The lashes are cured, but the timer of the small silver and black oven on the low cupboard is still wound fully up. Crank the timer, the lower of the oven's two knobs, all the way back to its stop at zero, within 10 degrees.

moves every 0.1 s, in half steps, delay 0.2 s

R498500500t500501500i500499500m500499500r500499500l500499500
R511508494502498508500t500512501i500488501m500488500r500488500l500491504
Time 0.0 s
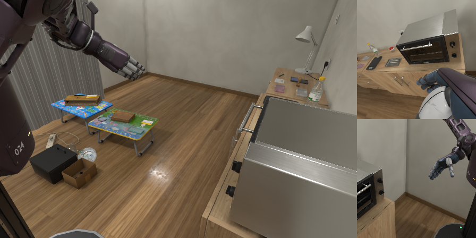C530 R462541405519548585584538460081t513490603i518589604m503590605r489590602l476588586e455493318

R529522481507494521500t500511501i500486501
R549536469512494536500t500507501i500494501m500488500r500489500l500493504
R564546464515494548500t500505500i500496500m500495500l501496502
R568550467518500555500t500506500m500499500r500497500
R566550473519508561500t501520500i500489500m500498500
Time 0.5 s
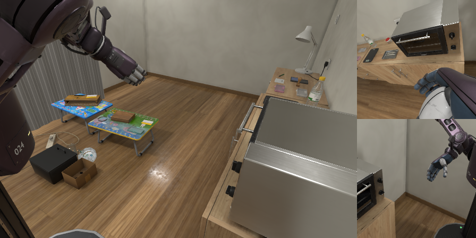C530 R468545401508546588578553465064t513500605i518578606m503577605r490577602l476579590e462498311

R557546481521514561500t500506500i500499500m500497500
R550542487521520561500t500497500m500499500e532568458
R545540492519524559500
R542538495519526559500
R537534500519526557500
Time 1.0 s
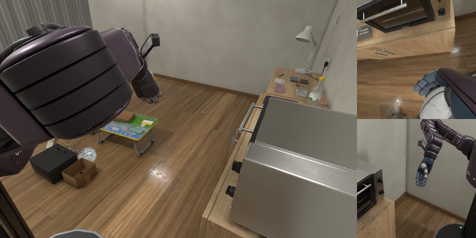C530 R483556396498531595538588473053t513508605i518573606m503574605r490575602l477577591e475518296

R535534501521530557500
R529532502521530557500
R527530502521532557500
R525530503523532557500
R525530503522534555500
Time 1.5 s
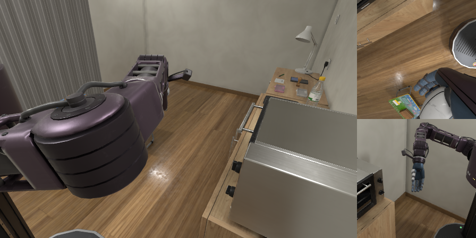C530 R492564395510515598487598486057t513505605i518574606m503575605r490575602l477577591e480532291

R523530501522534553500
R520530500524534552500
R520530500526536552500
R520532498525538550500
R520530498525538548500
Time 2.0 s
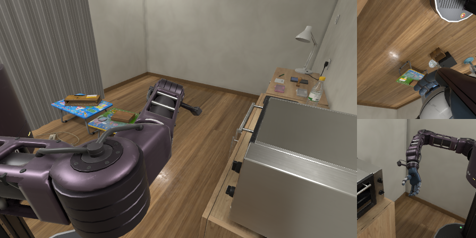C530 R499571395533506594444582514057t513505605i518574606m503575605r490575602l477577591e481545288

R518532496526540545500e497516484
R519534494528542545500
R517534492528542545500
R515534493530542543500e501432522
R518534488529546539500e502434536
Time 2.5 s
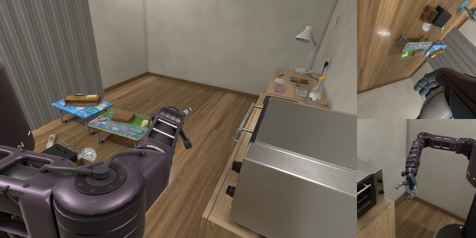C530 R506579394560505580429548551057t513505605i518574606m503575605r490575602l477577591e481550285

R523536483528552535500
R526538478529554531500
R524542476531554528500e507544513
R523546475530556524500e508568507
R524548470529558520500e505574511
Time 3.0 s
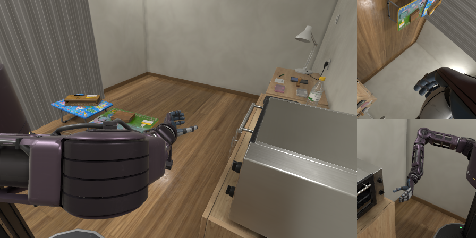C530 R511587390583510555444514581057t513505605i518574606m503575605r490575602l477577591e481541291

R525550466526560515500
R526554460524562507500
R527554455523564501500e489604517
R528558449519564494500e476628511
R531562444516562488500e463636508
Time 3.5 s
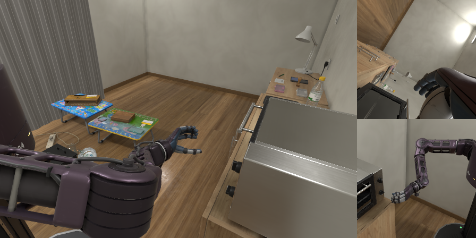C530 R519601379598516509494485599057t513505605i518574606m503575605r490575602l477577591e482558294

R530562442511558483500e455626512
R529558445506552480500e445620512
R524548450502542479500e442606508
R520542453498534480500e444590508
R513530466497522484500e460558507
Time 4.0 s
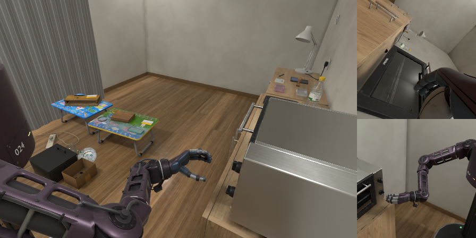C530 R525614365594509467534474590057t513505605i518574606m503575605r490575602l477577591e474587297

R505514485e481526506
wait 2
R498500502500500500500
R504498499t500503500i500497500m500495500r500495500l500493501
R518498490e496504493
R535496480t500503500i500496500m500495500r500495500l500494500e493506487
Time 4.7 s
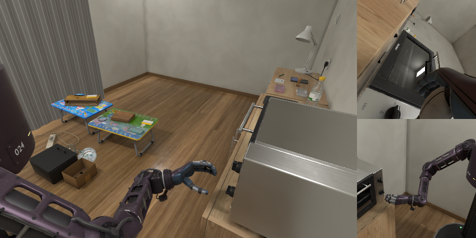C530 R528620358588500452546471584057t513505605i518574606m503575605r490575602l477577591e466600298

R545498474t500503500i500496500m500495500r500495500l499496500e493508485
R549496473t500503500i500496500m500495500r500495500l499495500e495504489
R546498476t500503500i500496500m500495500r500495500l500495500
R537498480500500500500t500504500i500495500m500495500r500495500l500495500
R526498486t500504500i500495500m500495500r500495500l500495500
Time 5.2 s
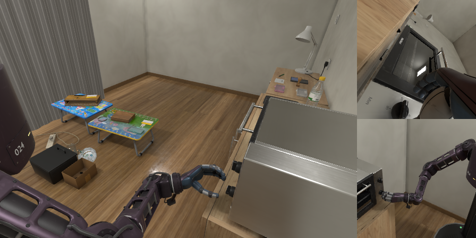C530 R537620353588500452546471584046t513509605i518569606m503567605r490567602l477567592e465601296

R516498490t500504500i500494500m500495500r500495500l500495500
Rt500505500i500494500m500495500r500495500l500495500
R502498498t500505500i500494500m500495500r500495500l500495500
R500498500t500505500i500494500m500495500r500495500l500495500
Rt500506500i500498500m500495500r500495500l500495500
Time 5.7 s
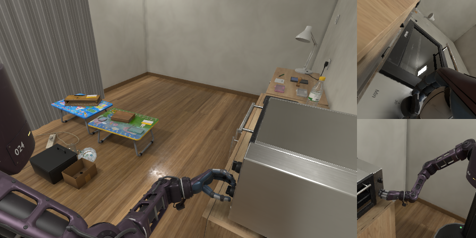C530 R543620349588500452546471584035t513514605i518562606m503560605r490561602l477560592e465600295

Rt500506500m500500499r500495500l500495500
Rt500505499i500495499m500499499r500495500
Rt500510498i500492498m500497499
R498498500496500501500t501515496i500489497m500494499
R498498500480500511500t501515496i499489497m500494498
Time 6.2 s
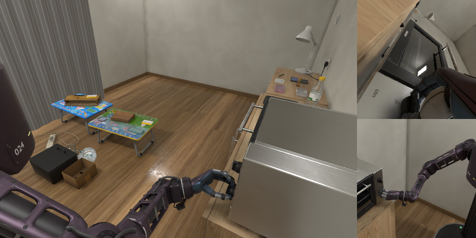C530 R543620349588500452546471584026t513519605i518558606m503557605r490552602l477552592e466600295

R498500500460500521500t501516496i499488497m500493498r500498500l500499500
R498500502442500533500
R498498500432500537500m501494498
R498498500427500540500e533452501
R498498500423500541500
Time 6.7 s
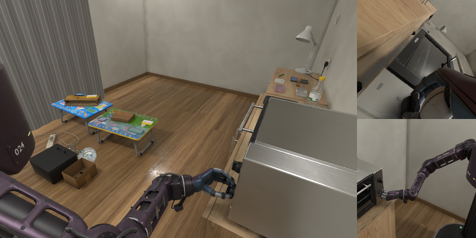C530 R543620349587500452548496587024t513520605i517557606m503555605r490549602l477551592e467597293

R498498500421502544500
R498498500421502544500
R498498500423500543500e531444550
R498498500423500543500
R498498500425500541500e521450567
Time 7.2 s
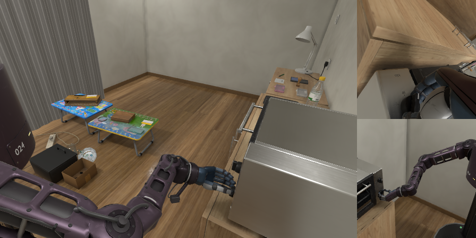C530 R543620349587500451538563568024t513520605i518557606m503555605r490548602l477551592e475585297

R497500503427500540500e521432586
R496500501427500540500e513418597
R498498500425502541500e498426615
R498498498423502543500e482456623
R498498498427502540500e465486622
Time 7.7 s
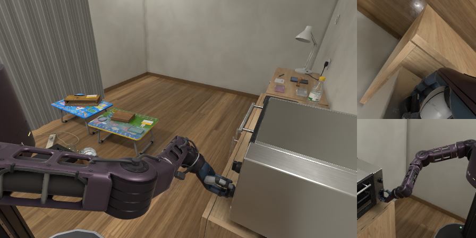C530 R543620349588500452509598515024t513519605i518556606m504555605r490548602l477551592e480570314

R498496500438502536500e455512604
R498496500455502526500
R498496500476500513500
R498496500491500504500
hold
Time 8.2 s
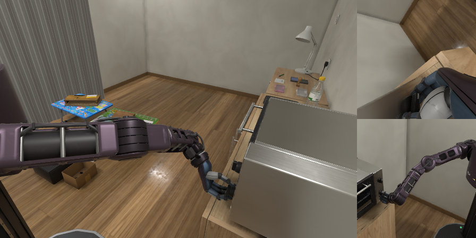C530 R543620349587500451479590462024t513520605i518557606m504555605r490548602l477551592e473567340

hold
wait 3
R498494500
hold
hold
Rt502514496
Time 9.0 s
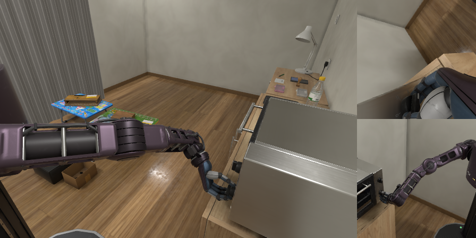C530 R543620349587500451477588458024t512520605i518557606m503556605r490548602l477551592e472569341

Rt501507499i500494499m500497499
R496496501502500498500t500499500i500501500m500501500
R496496501505500497500t500497500i500502500m500502500r500503500l500503500
R498498500513500493500t500495500i500503500m500503500r500505500l500505500
R498498498528500486500t500490500i500509499m500509499r500514500l500514501
R498500498546500476500t500493500m500510499l499513501e537466435
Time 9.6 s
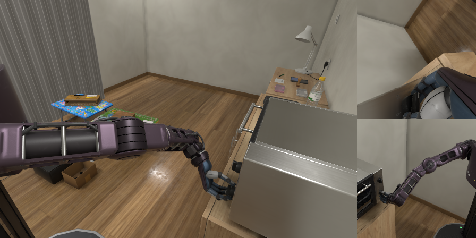C530 R543620349587500451478589459027t512520605i518561606m503559606r490549602l477551592e472568341

R498500500568500463500i500505499m500506499r500510500l500511500
R500498500582500454500i500500499m500501500r500507500l501506499
R498498500589498450500i500498500
R496500501592498451500e521504397
R496500501592498451500m500499500
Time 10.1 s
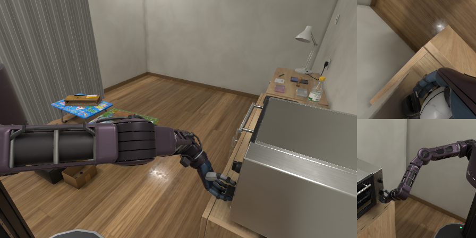C530 R543619349587499451501600500044t512512605i518568605m503568605r490564602l476567592e480559326

R498500500592500451500
R498500500591500449500
R498502500591500447500
R498502500589498448500
R497502503591498447500e472588465
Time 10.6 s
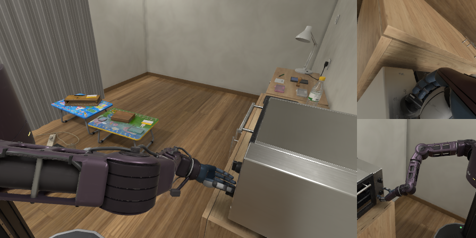C530 R543619349587501451537564567043t512511605i518567605m503567605r490567602l477569592e482564304

R497500503591498449500t500501500e460608474
R496502499587500450500e448618489
R497502497574500455500e448604505
R496504499559500463500e455580518
R496504499536500478500
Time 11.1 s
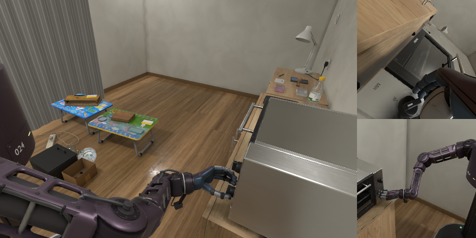C530 R543619350587501451548483586042t512512605i518567605m503567605r490567602l477569592e475585297

hold
hold
R498500500
hold
hold
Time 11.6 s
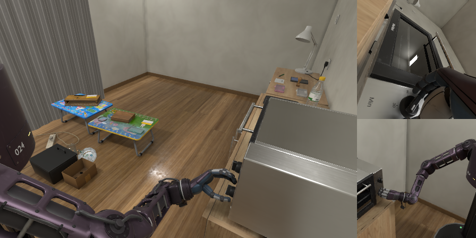C530 R543619349588501452543452577042t512512605i518567605m503567605r490567602l477569592e469596299

R498500500500500498500
hold
R498502502
R498500502
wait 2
R498498500498500500500t500505500i500495500m500495500r500495500l500496500
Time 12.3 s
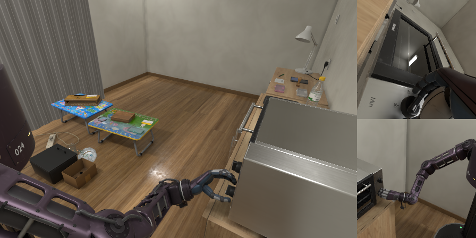C530 R543620349588500452542452577042t512512605i518567605m503567605r490567602l477569592e469596300

Re495508495
R498498500498500502500t500505500i500495500m500495500r500495500l500496500
R498500500498500502500t500505500i500495500m500495500r500494500l500496500e491512496
R498498500498500500500t500504500i500495500m500495500r500494500l500496500e491510498
Rt500505500i500495500m500495500r500494500l500496500e491510498
R498498502498500500500t501500500i500494500m500495500r500494500l500495500
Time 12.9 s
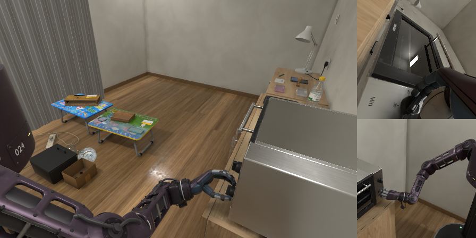C530 R543620349587500452543454577029t512518605i518560605m503560605r490559602l477563592e468597299

R498498502497500503500i500499500m500495500r500494500l500495500e493508497
R498498500493500504500t500504499i500498499m501500500l500493500e492508493
R498500498485500507500t500511498i499496499e494508489
R498500500472500514500t501516496i499493498m500499499
R498498502460500521500t500513497
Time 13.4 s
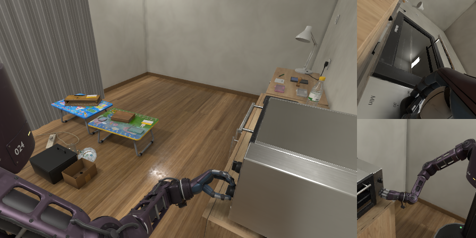C530 R543620349587500451544457579026t513518605i518558606m504556606r490551602l477555592e466599298

R498498502447500528500i500492498m500496499
R498498502436500534500
R498498502430500538500i500492498
R498498502429500540500t500512497
R498498502429500540500
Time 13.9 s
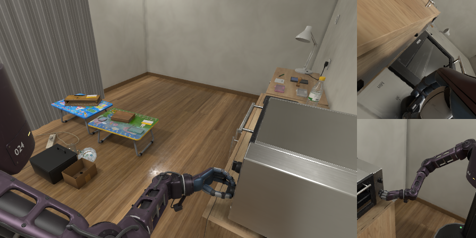C530 R543620349587500451549502587024t513520604i518558606m503556605r490551602l477553592e468596293

R498498500429500540500t500513497i500492498m500496498
R498498500429500540500t500514497i499491498
R498498502429500540500t500515496i499490497e530448543
R498498502428500538500
R498498502428500538500
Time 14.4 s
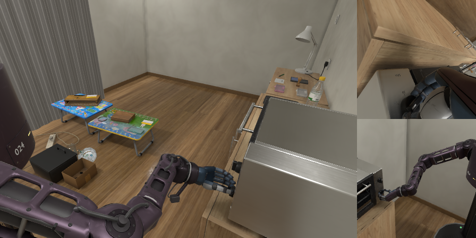C530 R543620349588500452537564568024t513520604i518558606m503556605r490551602l477553592e474586296

R497500503429500540500e520446571
R497500503429500540500e521420588
R497498503428502538500e510418602
R498498500428502538500e493438610
R498498500429502540500e478466615
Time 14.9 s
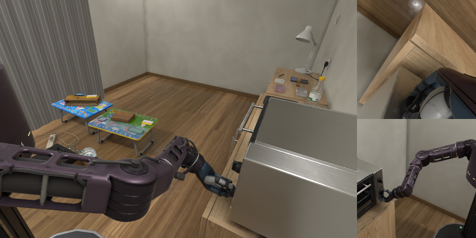C530 R543620349588500452510598518024t513520604i517557605m503556605r490551602l477553592e480572311

R498498500432502537500e463492614
R498498500443502531500e458516597
R498496502456502524500
R498496502476500513500
R496496501491500506500t497515496
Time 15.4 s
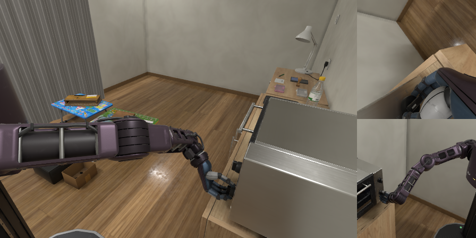C530 R543620349588500452481591464024t514520604i517558605m503556605r490551602l477553592e475565337

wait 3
Rt498507498i500494499m500498499
Rt501500500i500499500m500499500
R492498502t500498500i500502500m500502500r500502500l500502500
R487498505500498502500t500496500i500504500m500504500r500505500l500505500
R476498511503498503500t499489500i500510500m500512500r500516500l499515500
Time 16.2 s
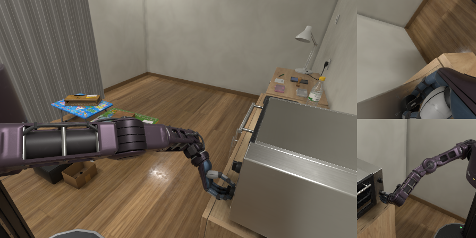C530 R543620350587500452477588459024t514521604i517560606m503556605r490551602l477553592e472568341

R465498518503496505500t499485500i500513500m501517500r500521500l499520500e505458505
R451498527506496507500t499489500i501509500m501512500l500516500e503450512
R437498532508494508500e504446509
R430498534508496508500e500454510
R428500534508496508500e497462513
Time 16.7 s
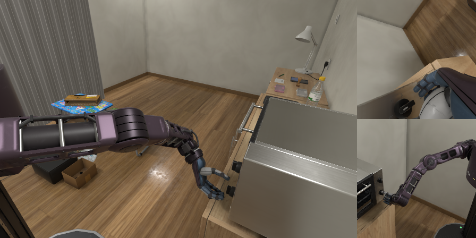C530 R537620353589504454475588460053t513507604i517572606m503572605r490571603l476573592e473561342

R439500532508496507500
R453502527507496505500
R472500514
R487500505500500502500
hold
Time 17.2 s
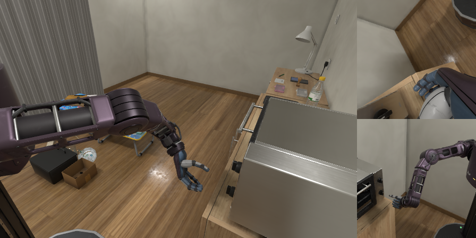C530 R522620361590512458472589464055t513505604i518573606m504573605r490573602l477574592e472552344

hold
hold
hold
hold
hold
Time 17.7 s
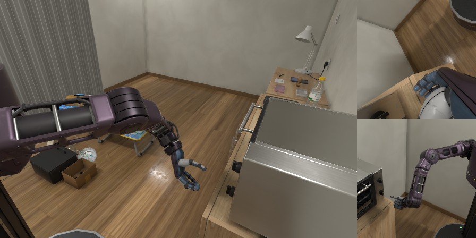C530 R521620361590513458471589464055t513505604i518573606m504573605r490573602l477574592e472552344

hold
hold
hold
hold
hold
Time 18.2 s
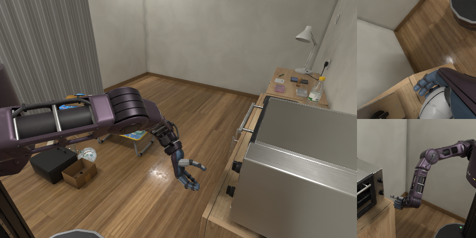C530 R521621361590513458471589464055t513505604i518573606m504573605r490573602l477574592e472552344

done
